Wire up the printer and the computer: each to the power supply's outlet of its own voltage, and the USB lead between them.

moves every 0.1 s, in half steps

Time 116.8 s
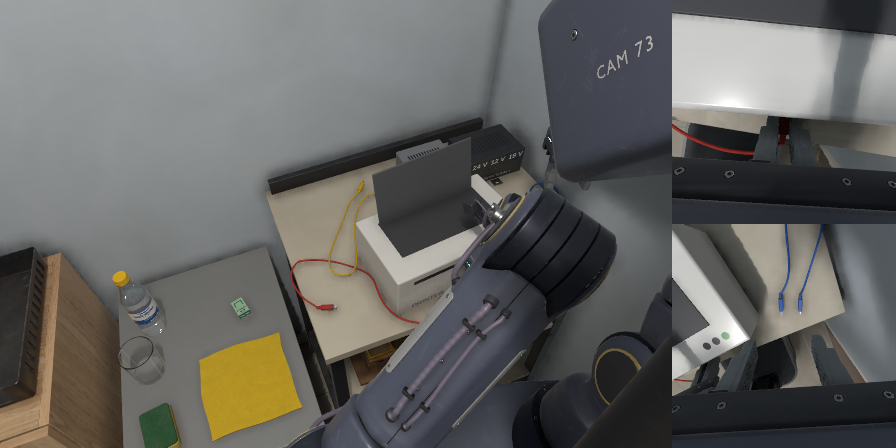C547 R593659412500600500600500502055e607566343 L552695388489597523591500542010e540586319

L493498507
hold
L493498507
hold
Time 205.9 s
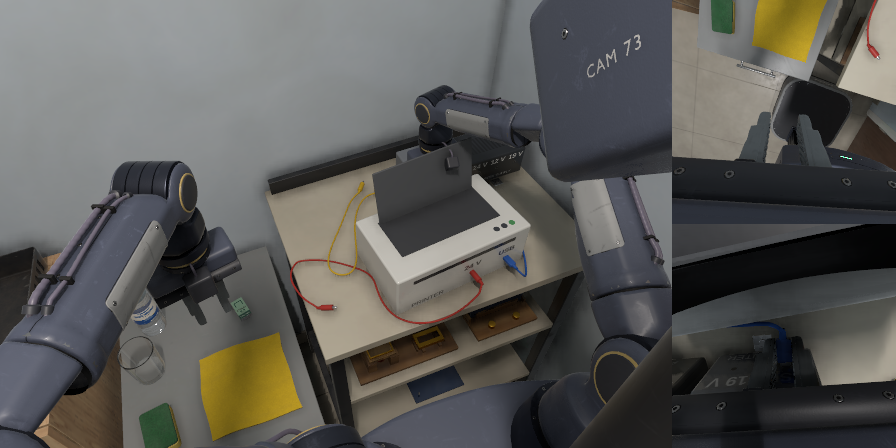C547 R538695449502600495405500467015e580613390 L444641341500600499586501552027e438573264

R498496509 L501498499
hold
R498496509
R499496507
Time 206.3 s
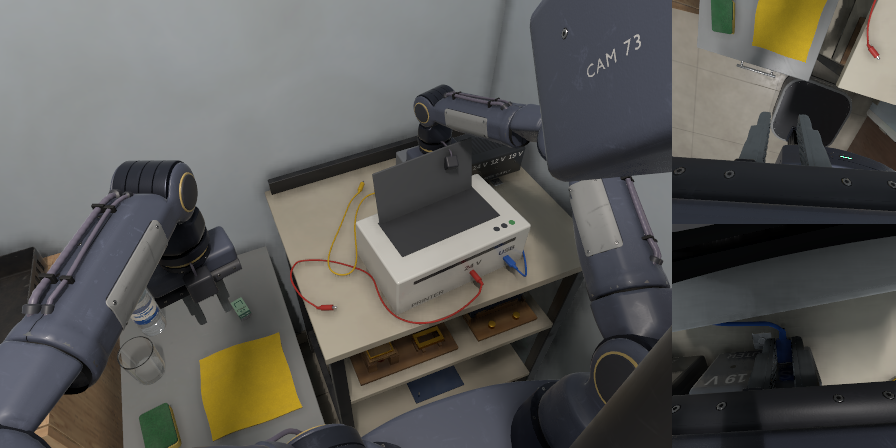C547 R538695450502600495405500467015e580614391 L444641341500600498586501552027e438573264

R499496507
R499496507
R499496507
R499496507
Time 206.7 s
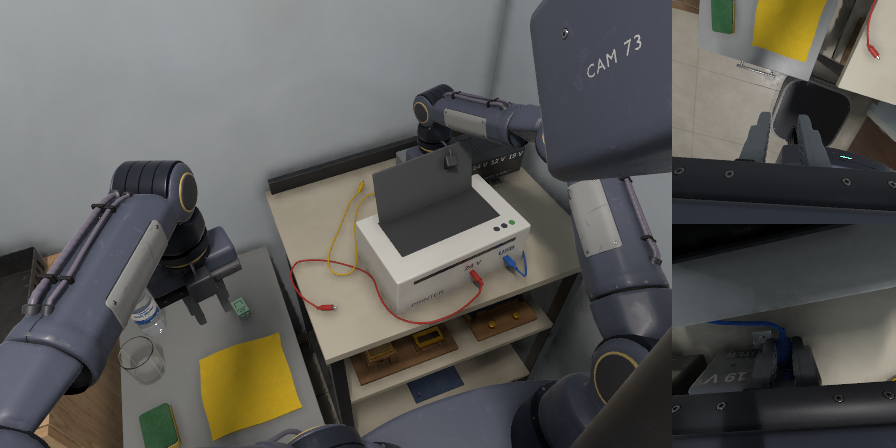C547 R538695450502600495405500467015e579614391 L444641341500600499586501552027e438573264

R498496509
hold
R496496510
hold
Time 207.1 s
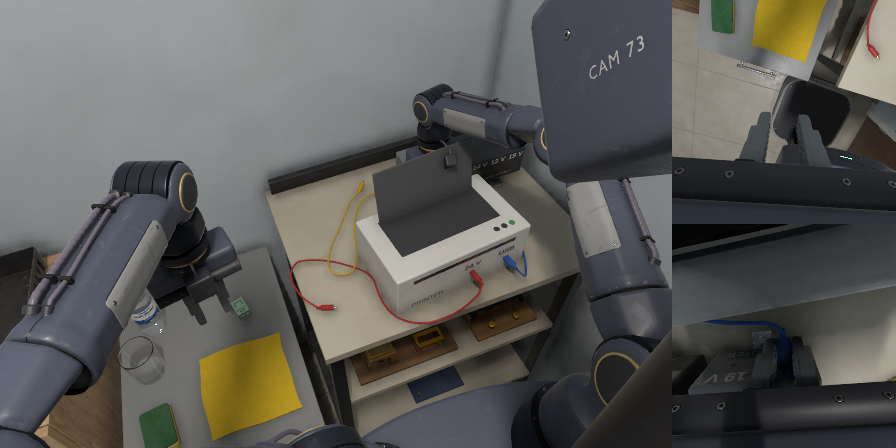C547 R538695450502600494405500467015e579615391 L444641341500600499586501552027e438573264

R497496513
hold
R495496514
R500498500503500503500
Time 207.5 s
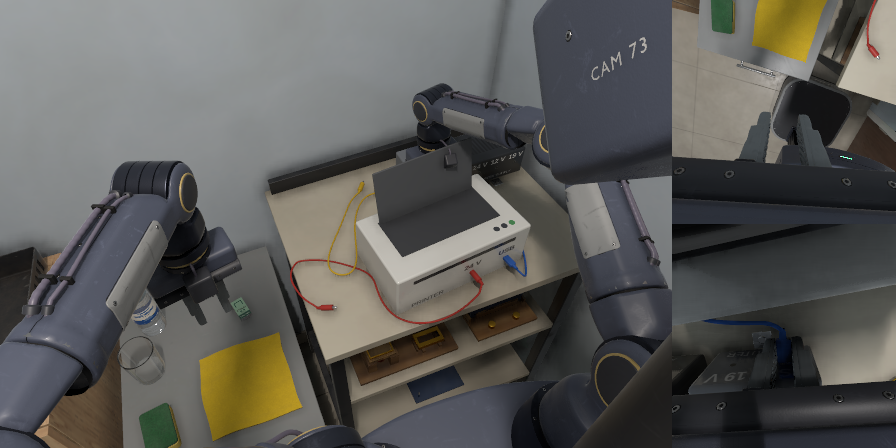C547 R538695450502600493406500467015e578616391 L444641341500600499586501552027e438573264

hold
hold
hold
hold
hold
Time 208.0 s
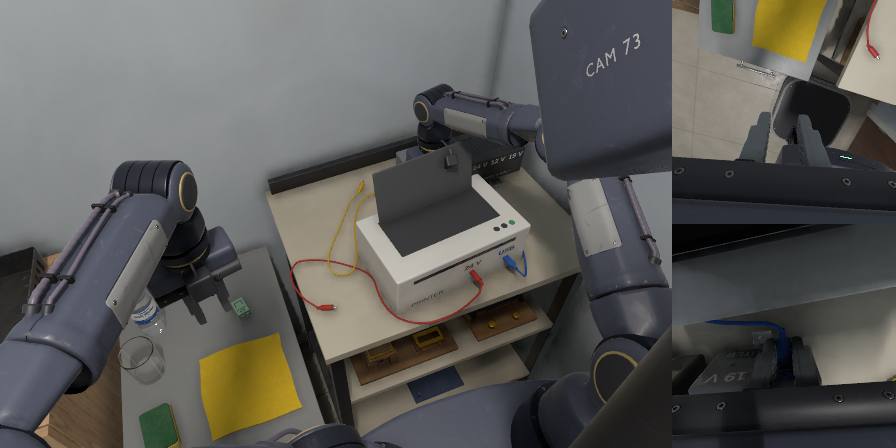C547 R538695450502600494406500467015e579614391 L444641341500600498586501552027e438573264

R499496501504502501500
R500496500
hold
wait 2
R501496499
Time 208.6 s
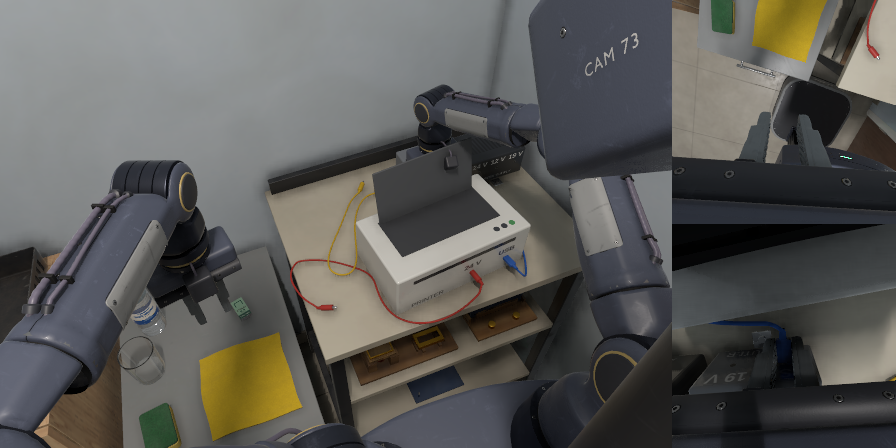C547 R538695450502600496405500468015e580614391 L444641341500600498586501552027e438574264

hold
hold
R501496496
hold
hold
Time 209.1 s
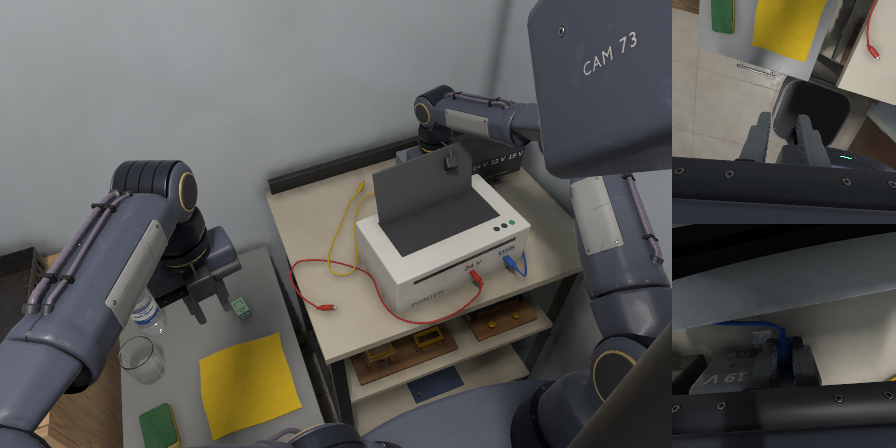C547 R538695450501600496405500468015e580613390 L443641341500600498586501552027e438574264

hold
R502496494
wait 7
R501496496
R501496499500500500514
R501496499500500500512
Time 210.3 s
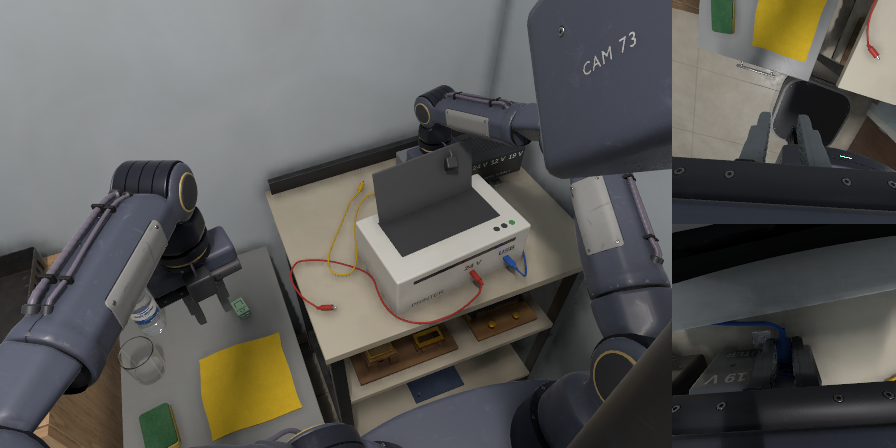C547 R538695450501600496405500468015e580613390 L444641341500600499586501552027e437574264

hold
hold
hold
hold
R501498499
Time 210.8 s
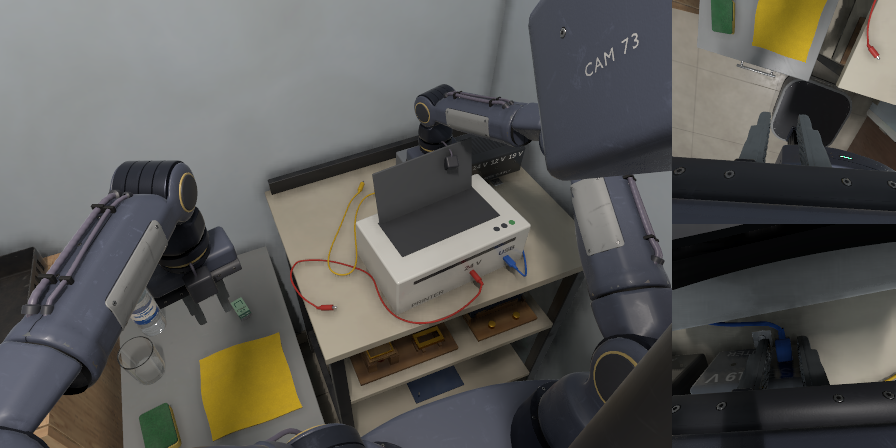C547 R538695450501600496405500468027e580613390 L444641341500600499586501552027e438573264

R501484499
R501466499
R501448499
R500438500500502500504
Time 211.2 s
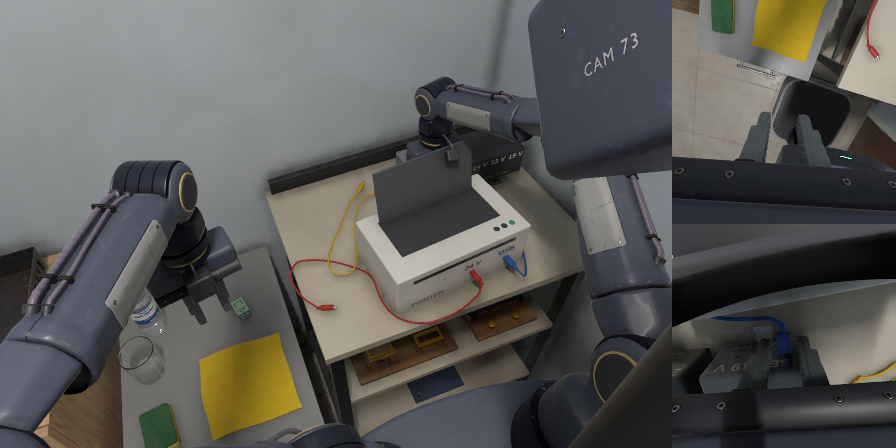C547 R538689450501600496405500468027e580610389 L443641341500600498586501552027e438573264

R497434500500508500500
R495436503501514501503
R493438507503518500500
R495440509503522500500
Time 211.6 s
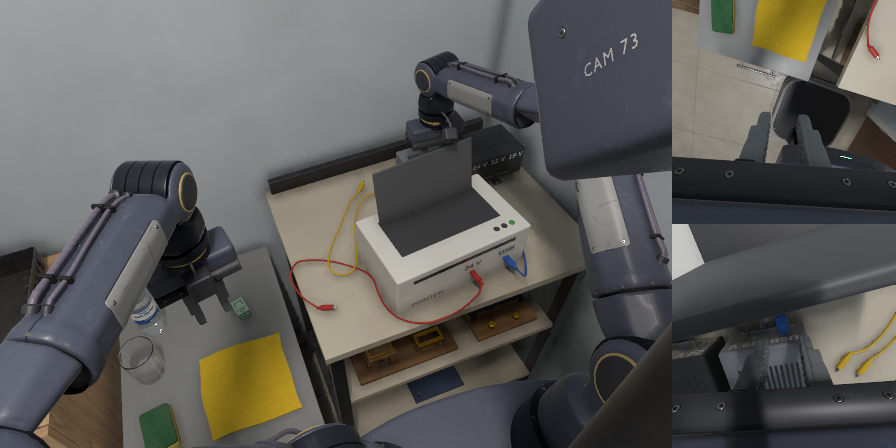C547 R537676451501600497403500476031e579606387 L444641341500600498586501552027e438573264

R496456504501526501500
R500474503501530501500
R500484500501532501500
R500484500503534500500
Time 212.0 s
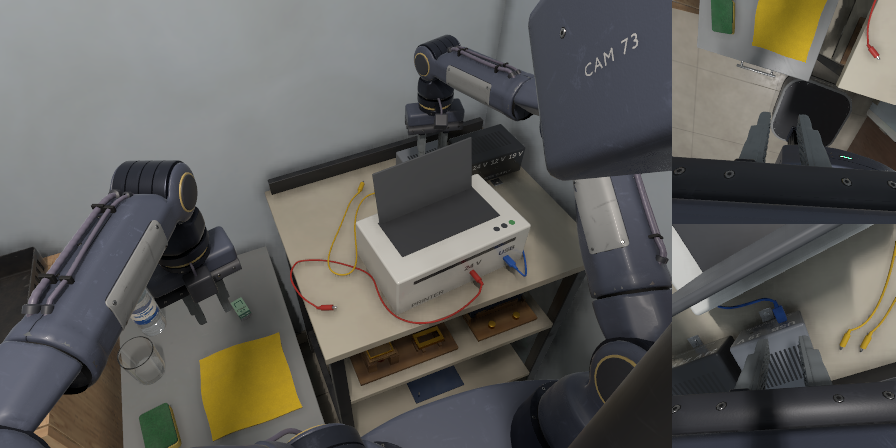C547 R536669453499600498400499496030e577604386 L443641341500600498586501552027e438573264

R499486499501534499500
R499486499501532499500
R500486500501532501500
R500484497501532501500
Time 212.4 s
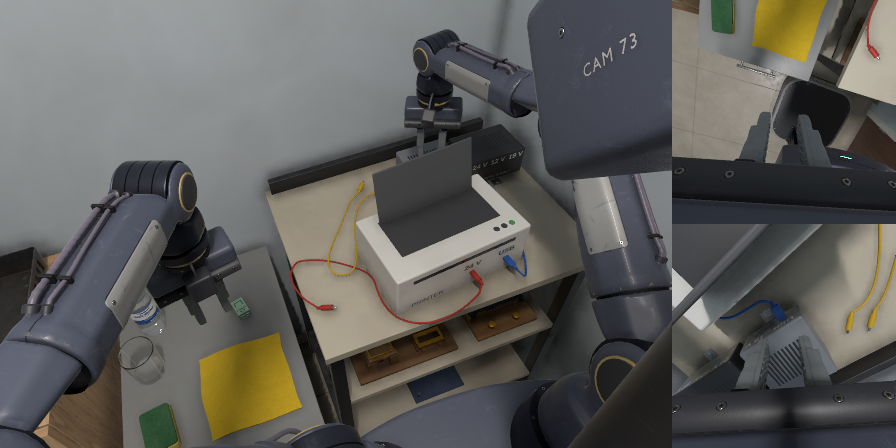C547 R536667453500600500402500520030e576602386 L443641341500600498586501552027e438573264

R500486497501534501500
R499486499501534499500
R500488500501532499500
R499488499501530501500
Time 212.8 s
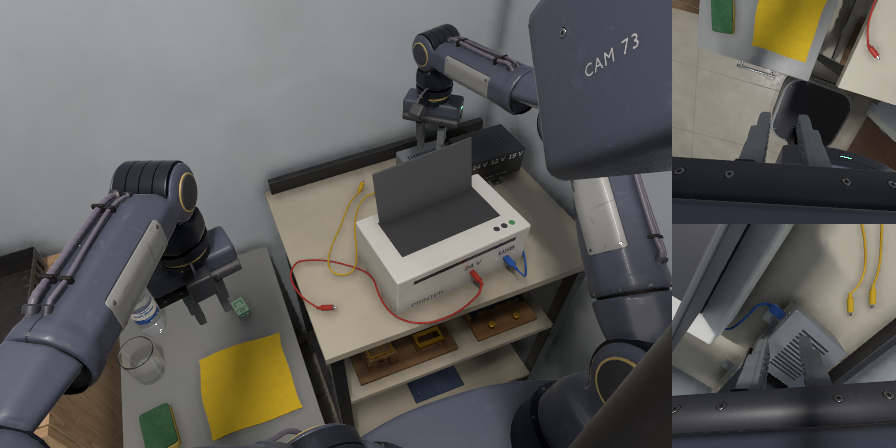C547 R535664453500600501409500542030e575601385 L443641341500600498586501552027e438573264

R500488500501528501500
R501488499500522500500
R501492499500512500500
hold
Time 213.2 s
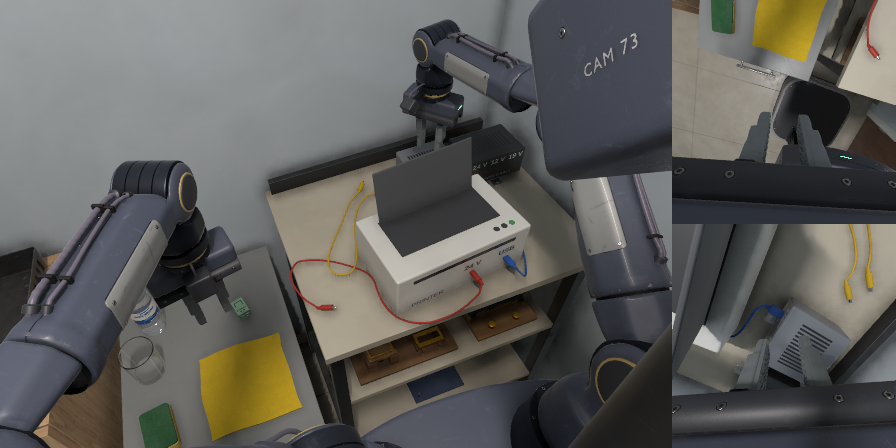C547 R535662453500600501417499556030e575600384 L443641341500600498586501552027e438573264

hold
hold
R505500497500502500500 B500500501
R511500496 B501500504
R520498496500502500500 B502500507
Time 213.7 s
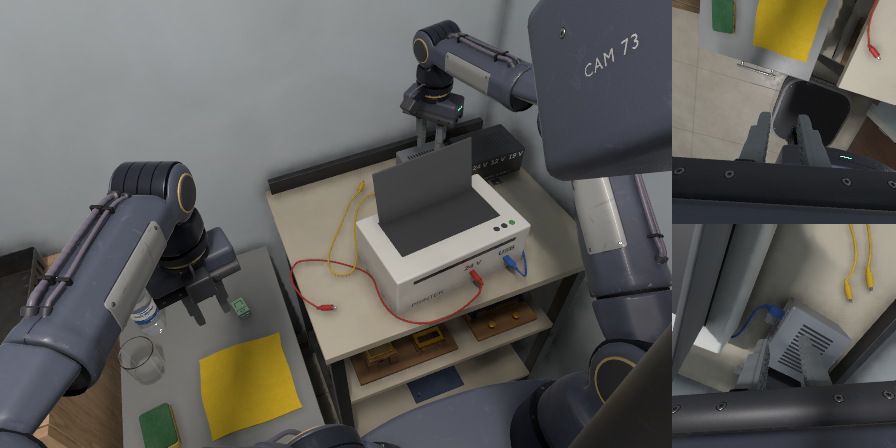C547 R535662453499600501417499556030e575599384 L443641340500600499585501552027e438574264

R525498496500504500500 B502500509
R534498492500506500500 B503500512
R538498491500506500500 B503500515
R542498492501506501500 B504500517
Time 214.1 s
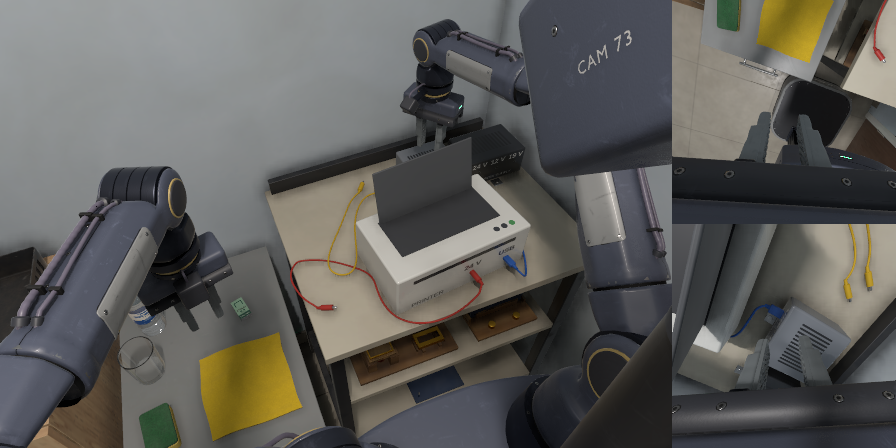C547 R535662453499600501417499556030e576596385 L441641338500600498583501555027e438573262

R549500490500508500500 B504500518
R553498488500508500500 B505500520
R556498488500508500500 B505500522
R559498488500508500500 B506500523
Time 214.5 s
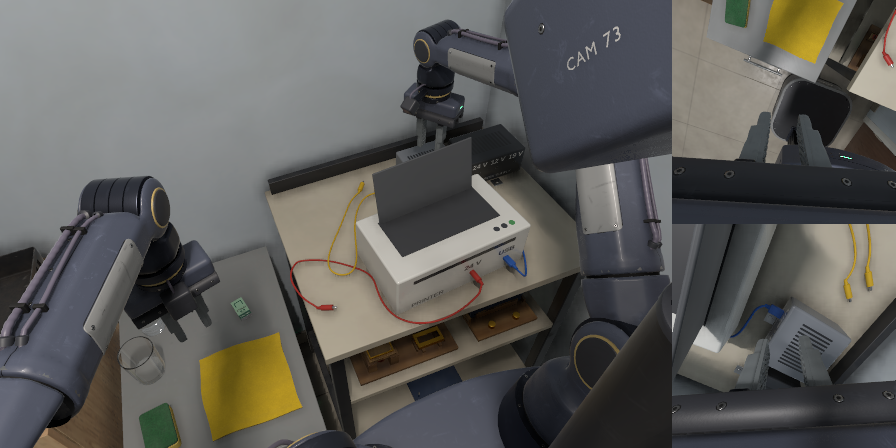C547 R536662453499600501417499556030e578592387 L437641334500600498580501560027e439573258

R562498488500510500500 B506500524
R563498486500510500500 B506500525
R563498486500510500500 B505500525
R563498486500510500500 B506501525
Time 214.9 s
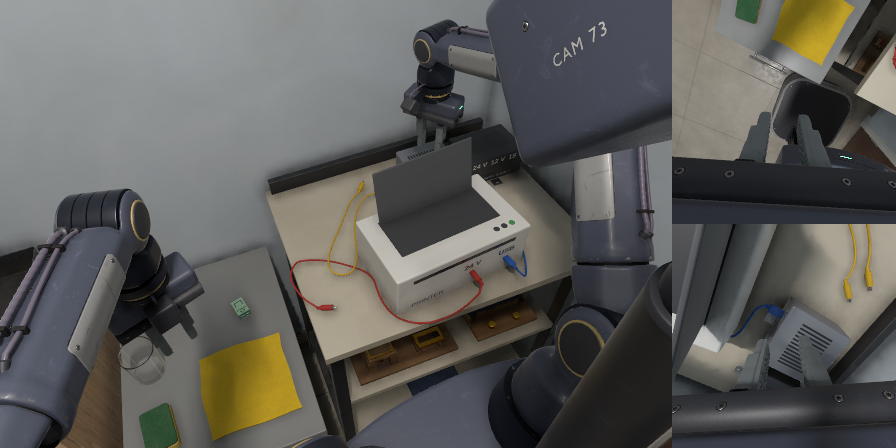C547 R536662453499600502417498556030e579587388 L433641329500600498576501566027e440573253

R562498488500510500500 B506501525
R559498488500510500500 B506500524
R555500490500508500500 B505500522
R555498490500508500500 B505500520
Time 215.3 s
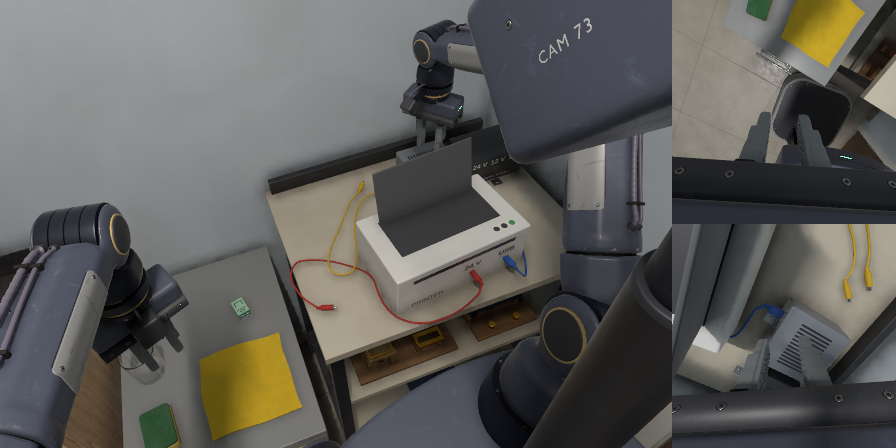C547 R535662453499600502417498556030e578583389 L429641324500600498571501570027e441573249

R546498490500506500500 B504500519
R541498490499506499500 B503500516
R536498492500506500500 B503500514
R529498494500506500500 B503500512
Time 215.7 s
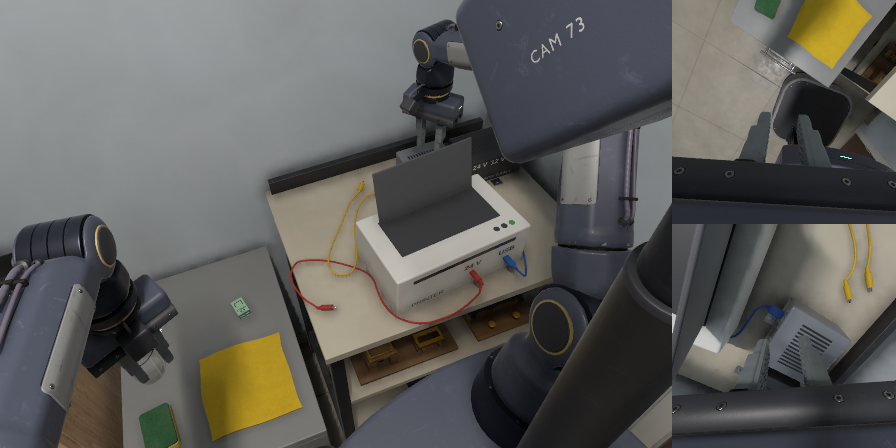C547 R535662453499600502417498556030e577581390 L427641320500600498568501574027e443573246

R522498496 B502500509
R517500496 B502500506
B501500504
hold
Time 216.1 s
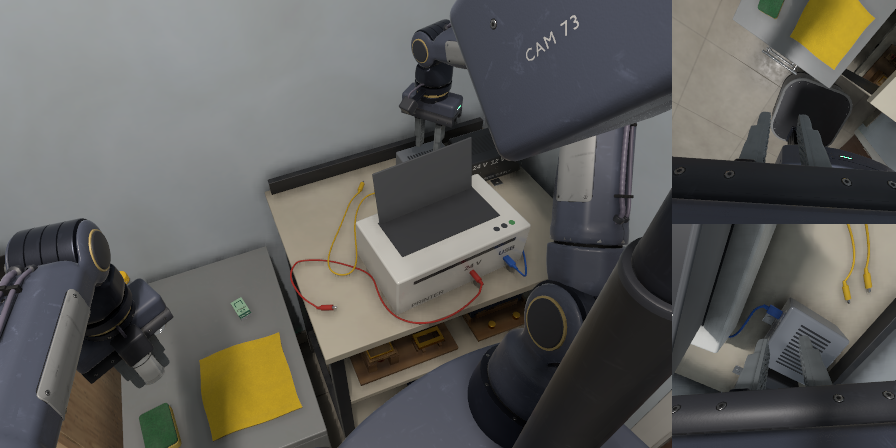C547 R535662453499600501417499555030e577580390 L426641319500600498566501575027e443573244

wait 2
R501498499
hold
R501498499500502500500
hold
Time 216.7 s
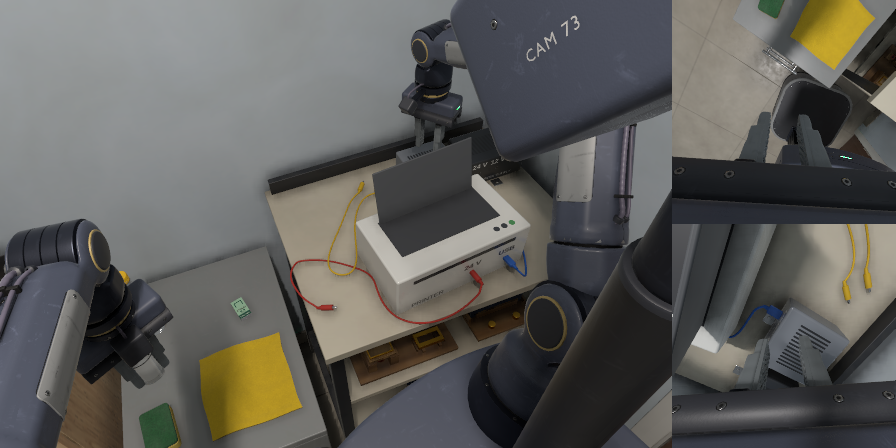C547 R535662453500600501417499556030e576580390 L426641319500600498566501575027e443573244

hold
R497500500500510500500
R492500503500522500500
R488502505500532500500
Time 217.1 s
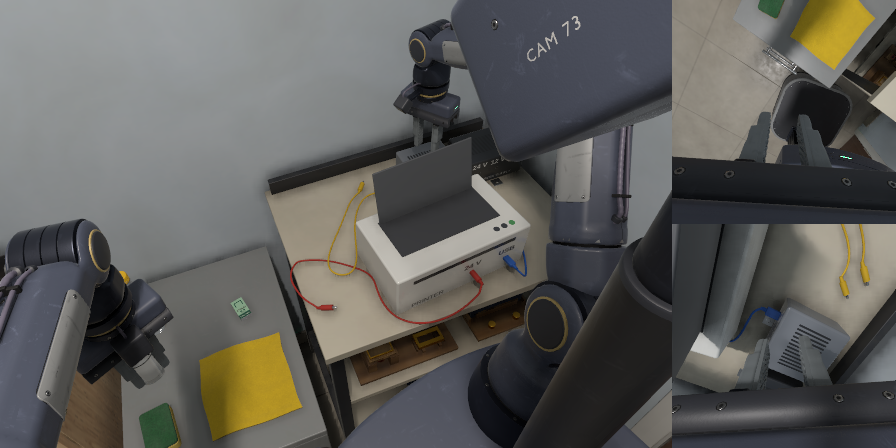C547 R534662454500600501423499564030e575580390 L426641319500600498566501575027e443573244

R485502505500536500500
R483504507501538501500
R483502507501540501500
R486502506500540500500
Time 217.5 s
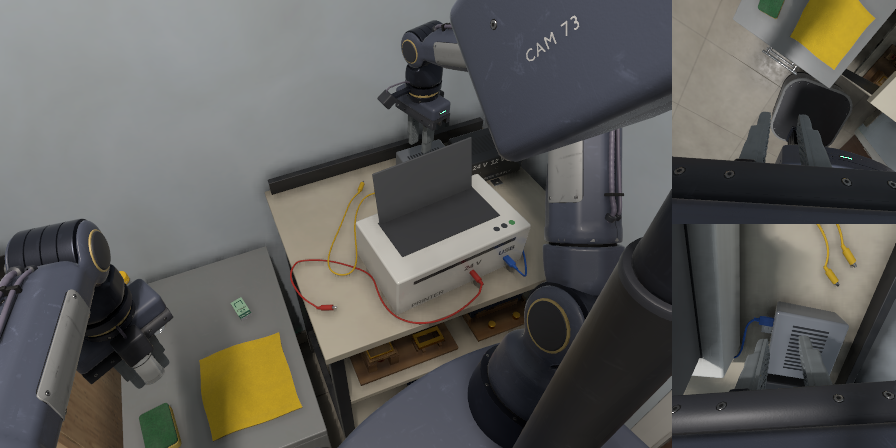C547 R530663455500600502444498583030e572581392 L426641319500600498566501575027e443573244

R486502506500540500500
R485502508499540501500
R483502507500538503500
R483502507500538500500
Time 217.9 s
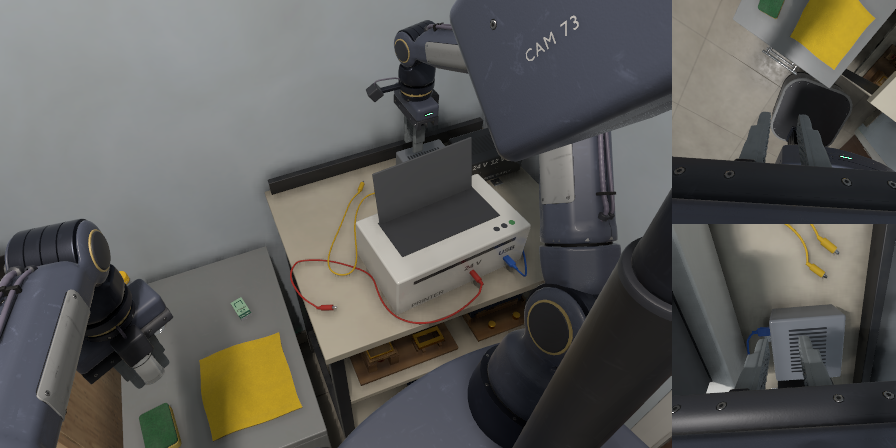C547 R527664457499600501469499595030e568583393 L426641319500600498566501575027e443573244

R485502505500540500500
R483502507500540500500
R486502506501538501500
R485504505500538500500
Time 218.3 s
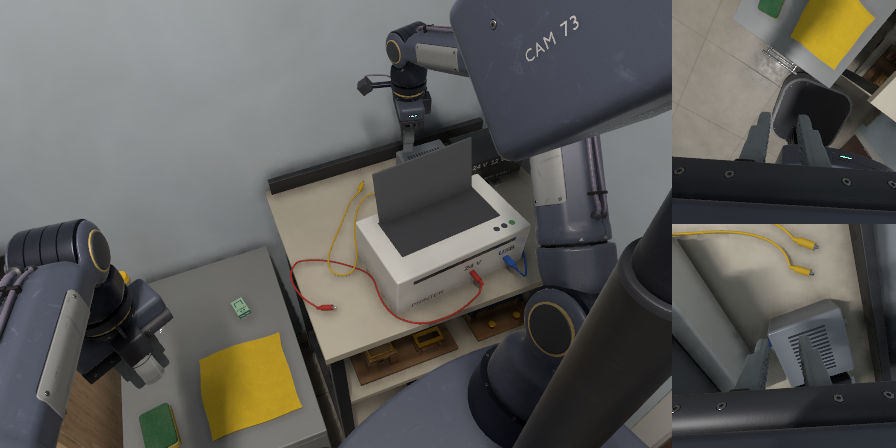C547 R524665459500600502496498600030e564584394 L426641319500600498566501575027e443573244

R485504505500538500500
R485508505500540500500
R486510504501538501500
R489510504501538501500
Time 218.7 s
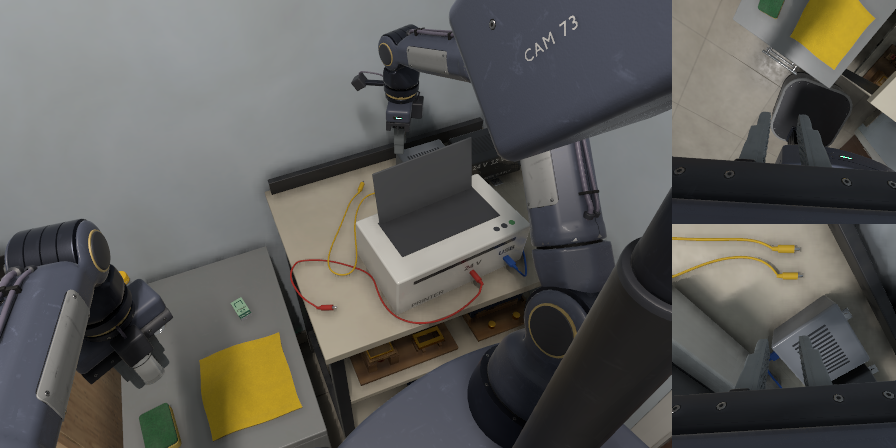C547 R520667460500600502524498597030e560585395 L426641319500600498566501575027e443573244

R489510504500538500500
R486510504500540500500
R486510504500538500500
R486510504500540503500
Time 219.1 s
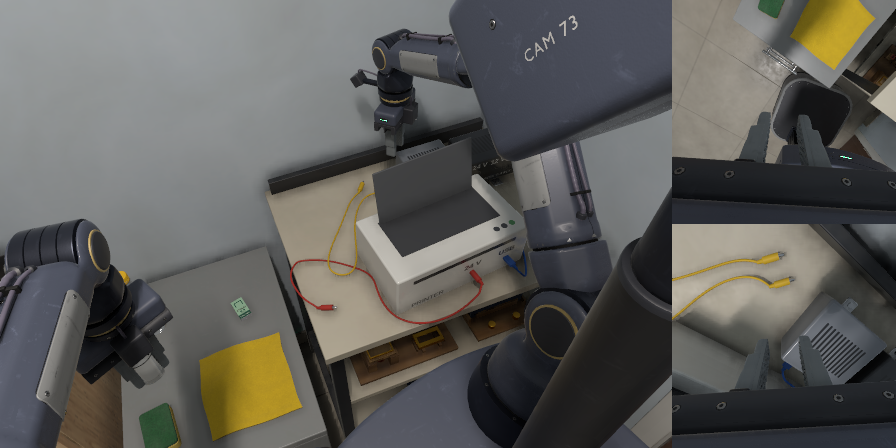C547 R518669461500600501550499587030e557587396 L426641319500600498566501575027e443573244

R485510502500540503500
R486510504500540500500
R487510502500538500500
R487512502500538500500
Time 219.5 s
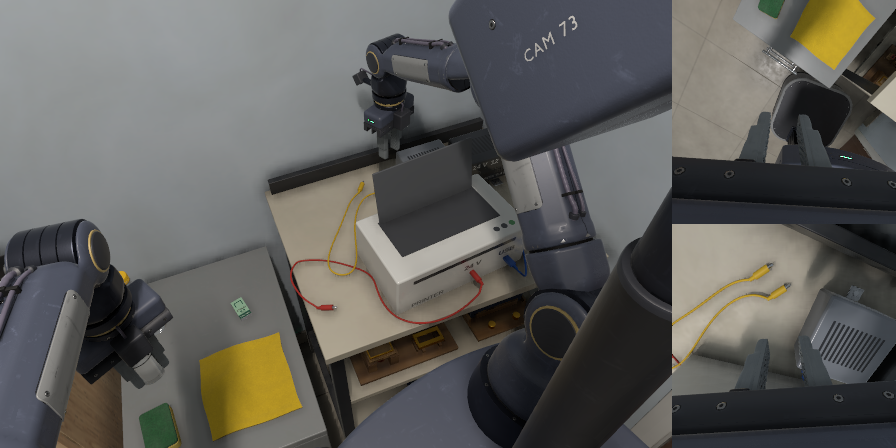C547 R515671462500600501572499569030e553589397 L426641319500600498566501575027e443573244

R486510504501538501500
R486510504500540500500
R487510502500538500500
R487512502500538500500
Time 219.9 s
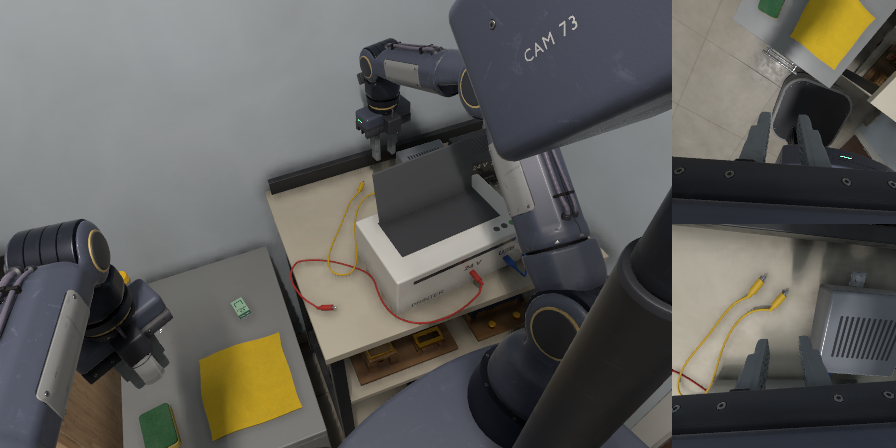C547 R511674463501600501588499547030e549591397 L426641319500600498566501575027e443573244

R487514502501538501500
R490522502499540501500
R493526505499538501500
R495532506500540500500
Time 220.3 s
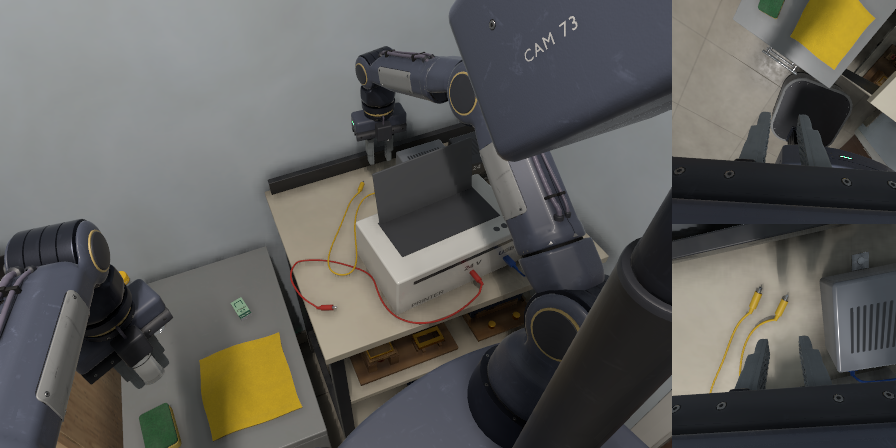C547 R509679464500600501598500521030e546594398 L426641319500600498566501575027e443573244

R498532506501540501500
R496532504501540501500
R496530504500538500500
R496530504500538500500
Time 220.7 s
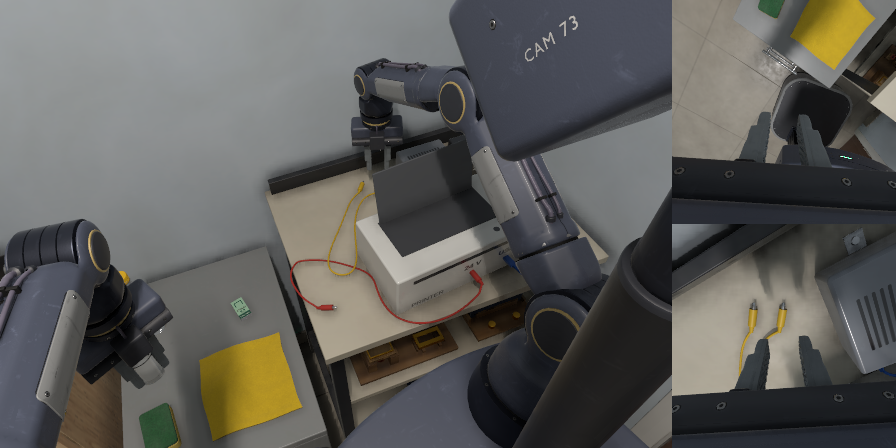C547 R508686465501600501600500493030e543598400 L426641319500600498566501575027e443573244

R496530504501538501500
R497528503501534501500
R496522502500526500500
R499512501500516500500
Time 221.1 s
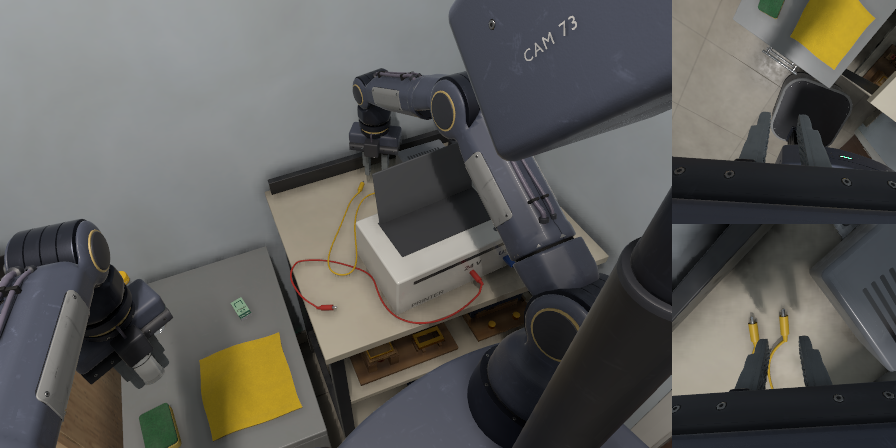C547 R507691466501600501596500471030e540601401 L426641319500600498566501575027e443574244

hold
hold
hold
R501508499500500500503
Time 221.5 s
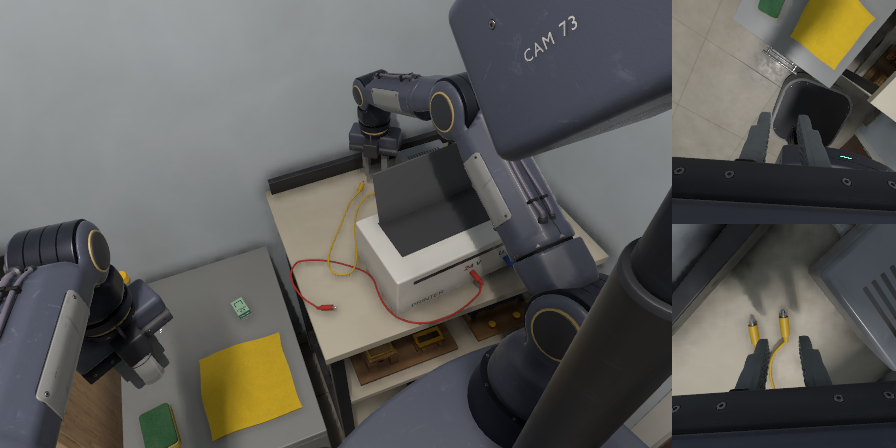C547 R507691466500600501595500470030e540602401 L426641319500600498566501575027e443574244

R503518500
R504528501
R504532501499500501496
R503536500
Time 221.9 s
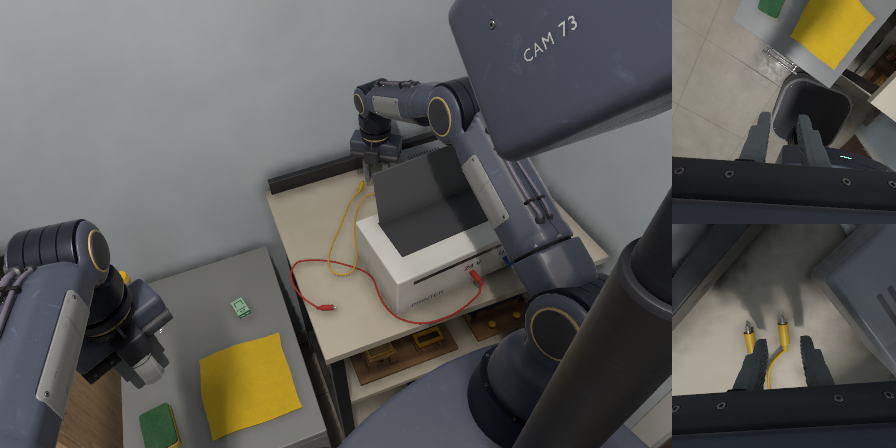C547 R507698466500600500595500470033e539605402 L426641319500600498566501575027e443573244

R503534500500500500492
R503528500
R503524500
R503512500
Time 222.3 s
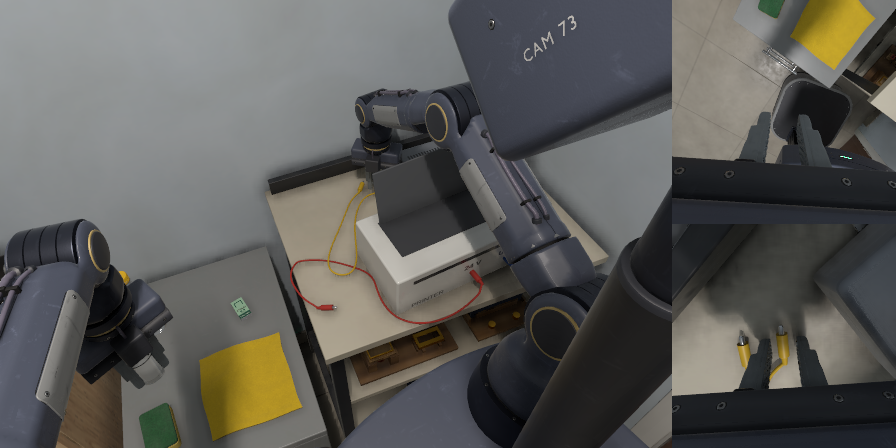C547 R508703466500600500595500470025e539608404 L426641319500600498566501575027e443574244

R501504499
hold
hold
R501498499500500500475
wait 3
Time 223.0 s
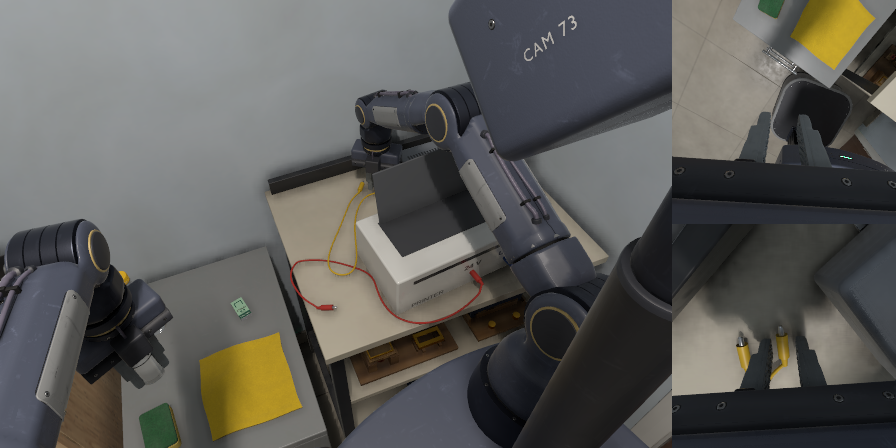C547 R508704466500600500595500470016e539609404 L426641319500600498566501575027e443574244

hold
hold
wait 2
R501486499
R500472497
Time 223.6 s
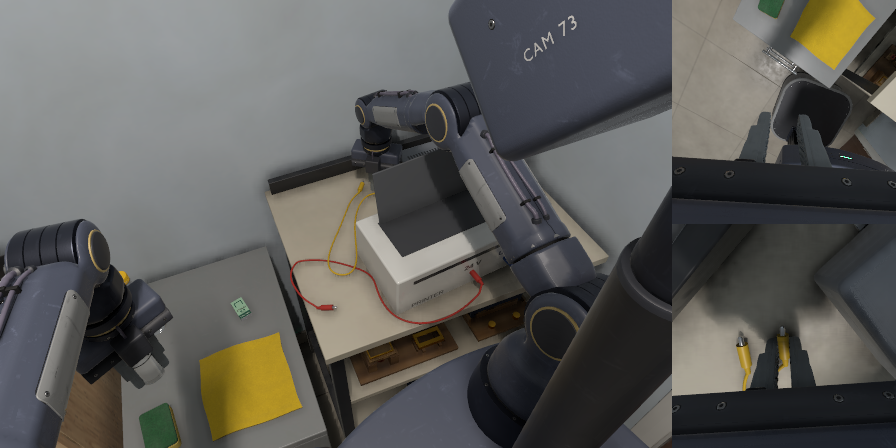C547 R508703466500600500595500470011e539608404 L426641319500600498566501575027e443574244

R498454496
R500444494
R504440496500498500500
R512442495500494500500
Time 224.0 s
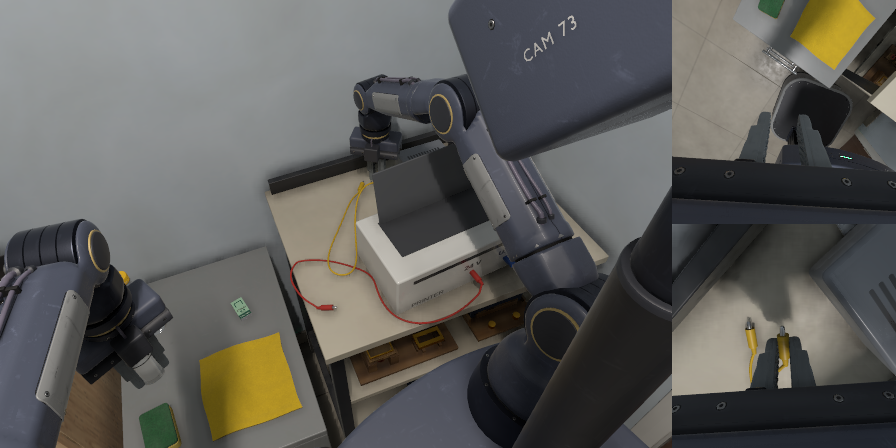C547 R508693466500600501595500470011e540602401 L426641319500600498566501575027e443573244

R524446494500490500500
R534450492500486500500
R539452492500482500500
R539454492500482500500
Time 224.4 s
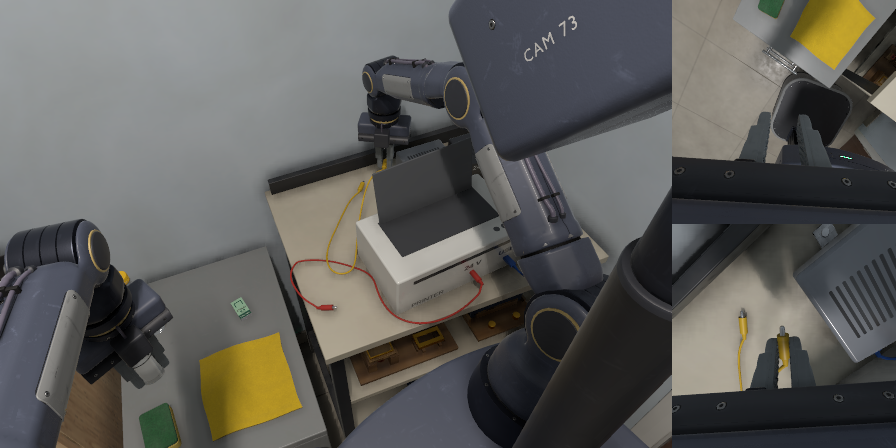C547 R513682465500600501598500479011e545595399 L426641319500600498566501575027e443573244

R542456492500482500500
R544462493499482501500
R549472493500482506500
R555484492501482508500
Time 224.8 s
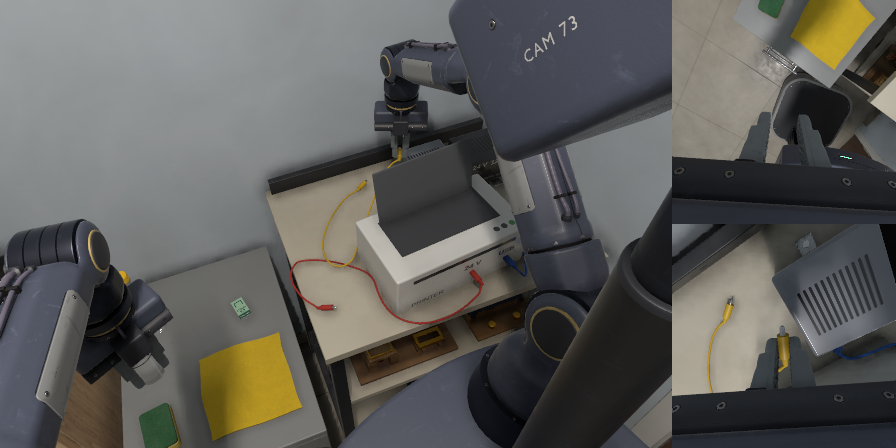C547 R522675463498600501600502492011e553588396 L426641319500600498566501575027e443573244

R558492492501482508500
R558496492499480510500
R557496489499480510500
R559494491499480510500
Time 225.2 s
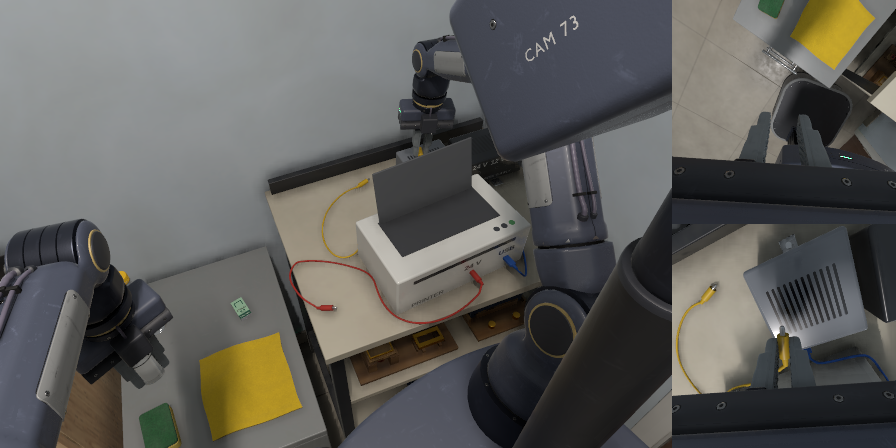C547 R534674462492600500599508506011e563584394 L426641319500600498566501575027e443573244

R559494491499480510500
R560496492499482510500
R557500487499482510500
R554504481498482511500
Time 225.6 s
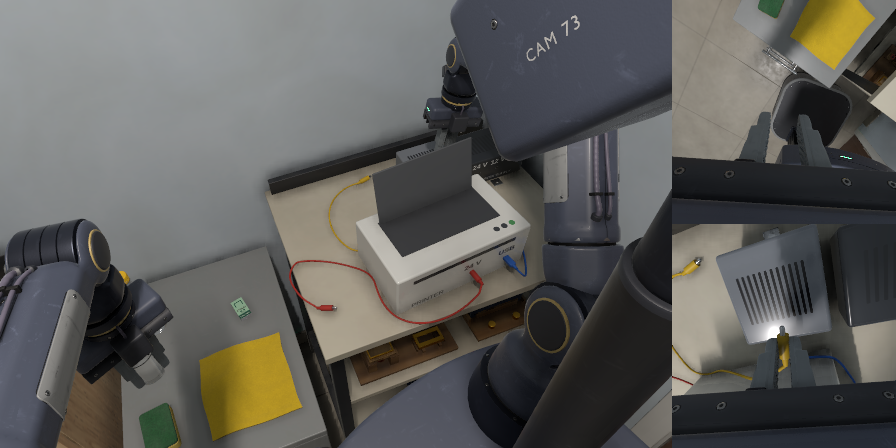C547 R546674460485599498597515519011e573582393 L426641319500600498566501575027e443573244

R547512475496484510500
R543518469496486510500
R535524467498488509500
R529528470498490509500
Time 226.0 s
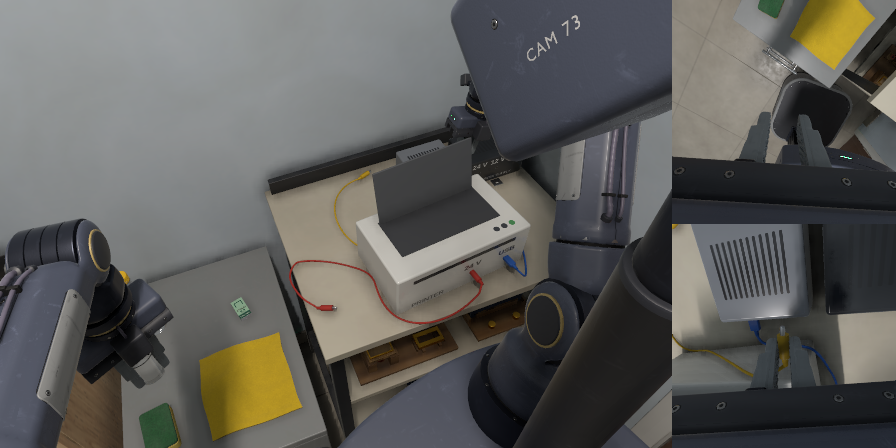C547 R554677455478597494593523529011e580582391 L426641319500600498566501575027e443573244

R516528479498492506500
R504526490
R497516495
hold
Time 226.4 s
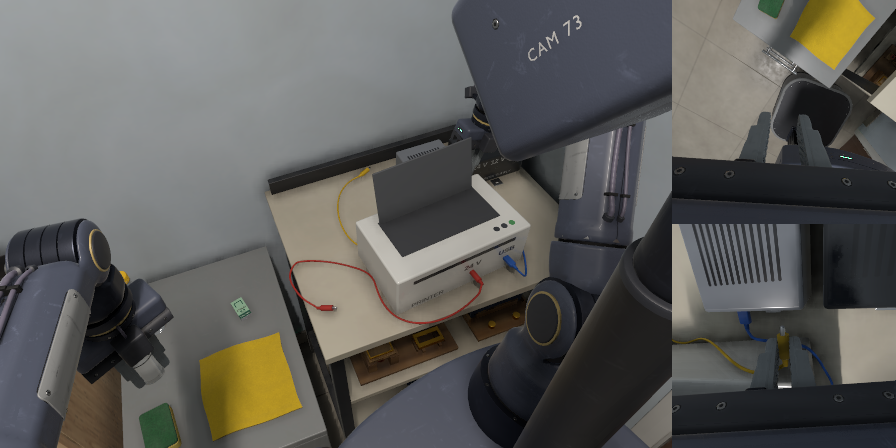C547 R556683452476597492591526532011e582583392 L426641319500600498566501575027e443573244

hold
hold
R500502500
R499504499
R499508499
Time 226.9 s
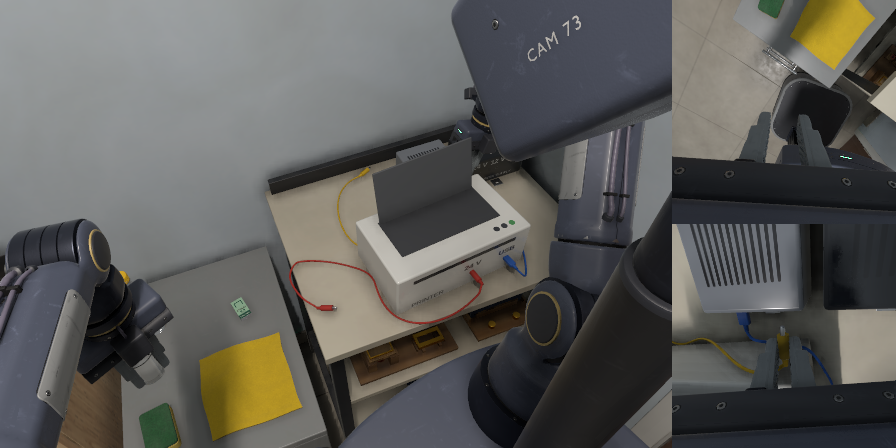C547 R556683452476597492591526532011e582583392 L426641319500600498566501575027e443573244

R497510497
R497510497
R497508497
R499510499
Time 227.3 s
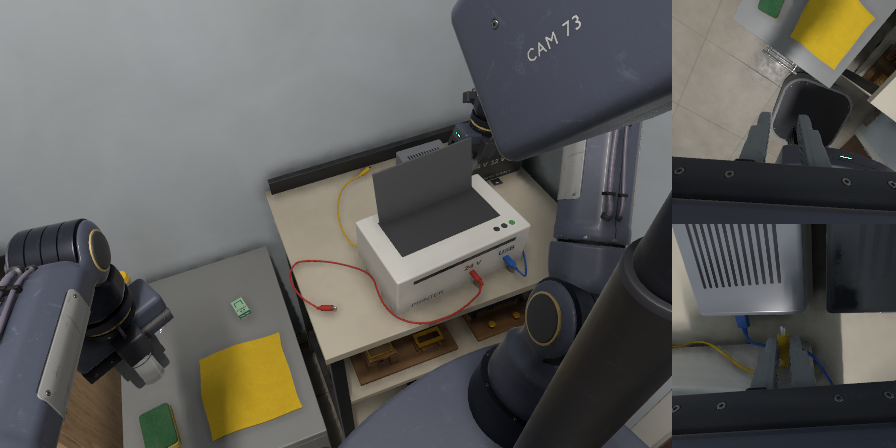C547 R555685452476597492591526532011e582584393 L426641319500600498566501575027e443573244

R499510499
R500510497
R498510496
R497510497
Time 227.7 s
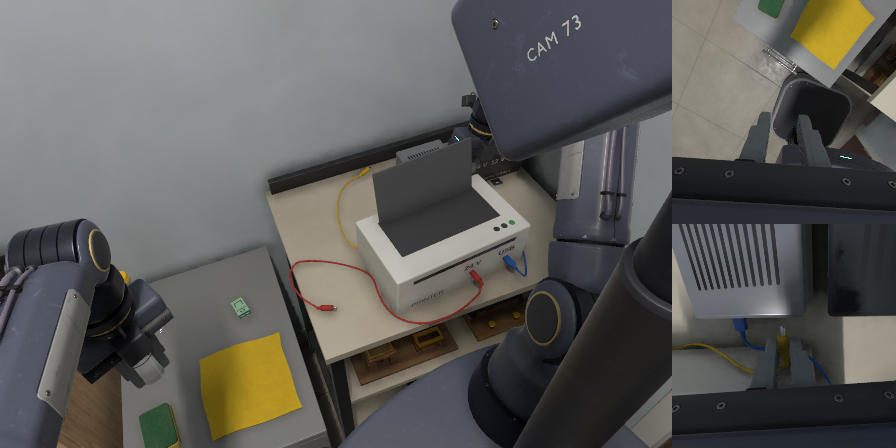C547 R555688452476597492591525532011e582585394 L426641319500600498566501575027e443573244

R497510497
R497510497
R497510497
R499510499
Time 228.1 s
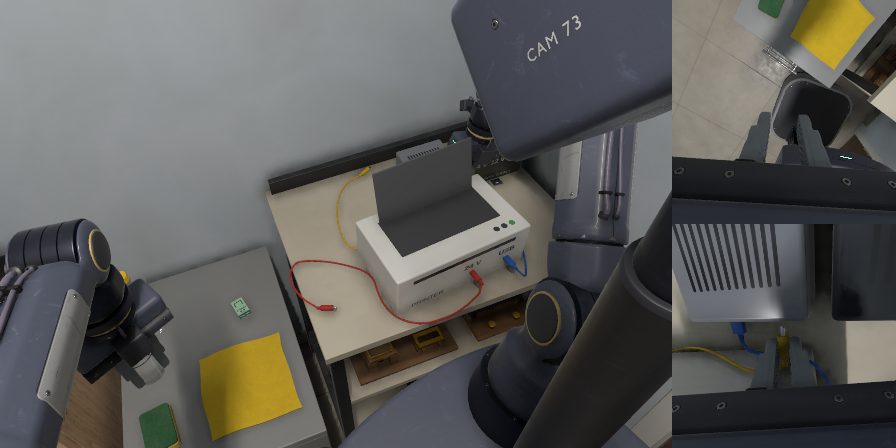C547 R554690452476597492591525532011e581586395 L426641319500600498566501575027e443573244

R499510499
R499510499
R497510497
R497510497
